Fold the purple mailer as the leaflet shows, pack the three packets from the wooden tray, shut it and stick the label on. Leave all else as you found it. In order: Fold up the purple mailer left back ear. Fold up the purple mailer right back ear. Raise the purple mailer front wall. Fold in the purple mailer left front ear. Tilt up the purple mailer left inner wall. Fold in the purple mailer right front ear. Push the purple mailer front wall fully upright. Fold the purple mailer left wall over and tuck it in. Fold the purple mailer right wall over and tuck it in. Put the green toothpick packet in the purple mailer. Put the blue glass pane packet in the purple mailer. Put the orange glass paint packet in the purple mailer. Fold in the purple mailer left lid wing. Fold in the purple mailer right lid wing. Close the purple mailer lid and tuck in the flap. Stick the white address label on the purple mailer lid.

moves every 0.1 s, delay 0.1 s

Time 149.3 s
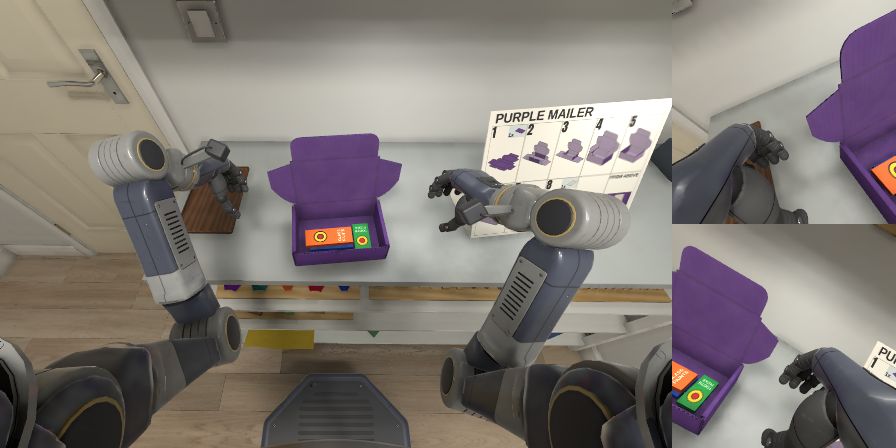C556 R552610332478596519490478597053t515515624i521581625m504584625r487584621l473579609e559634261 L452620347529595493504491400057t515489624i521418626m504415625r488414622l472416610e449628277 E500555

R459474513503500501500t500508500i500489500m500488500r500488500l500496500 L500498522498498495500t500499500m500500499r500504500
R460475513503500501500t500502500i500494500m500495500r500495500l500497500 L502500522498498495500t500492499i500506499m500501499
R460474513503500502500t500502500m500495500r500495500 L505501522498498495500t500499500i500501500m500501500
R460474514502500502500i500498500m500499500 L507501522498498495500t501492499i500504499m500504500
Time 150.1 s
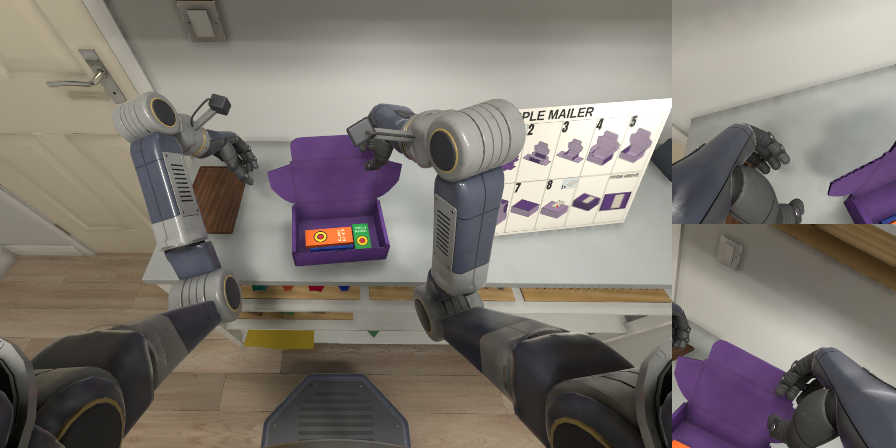C556 R516588345474593525492472596023t515529623i521564625m504568625r487568622l472570609e549620287 L455620367544589487507482402045t515482624i521423625m504422625r488421622l472419609e450619290 E500555

R464494531489500500500t500498501i500502501m500499501 L517502513
R466502534486500499500i500503501 L520503508500500499500
R468515527489500499500 L519502504
R471525517493500500500t500499500 L517502502
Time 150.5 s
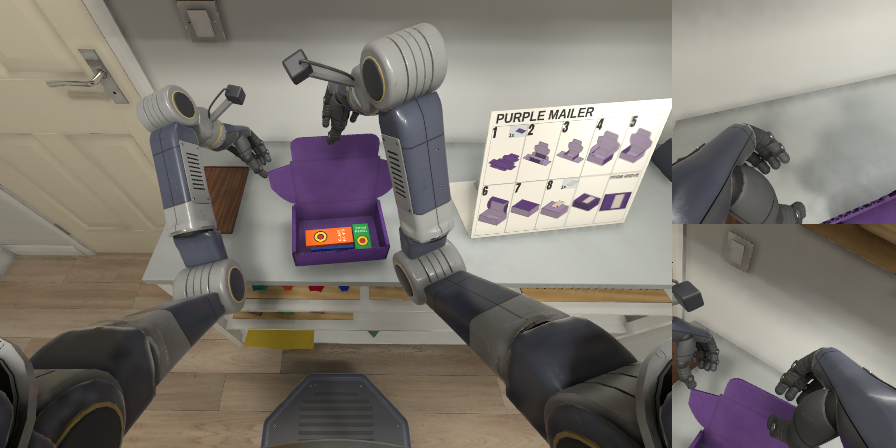C556 R500585358475596511492487599025t515527624i521567626m504567626r487568622l472570609e540607298 L462621373548586485508479403047t515484625i521422625m504422625r488421622l472419609e452617292 E500555

R477527508 L513501500
R484524502 L510500500
R492515499 L506500500
hold
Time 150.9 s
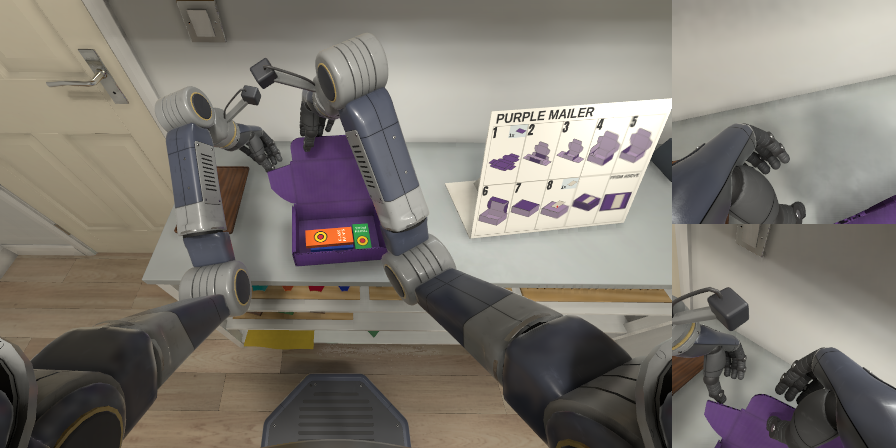C556 R489595363475597505492493599026t515526624i521567625m504567626r487568622l472570609e537608297 L468622374548586485508479403047t515484625i521422625m504422625r488421622l472419609e454617292 E500555

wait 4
L501499499
R501499499
hold
L501499498
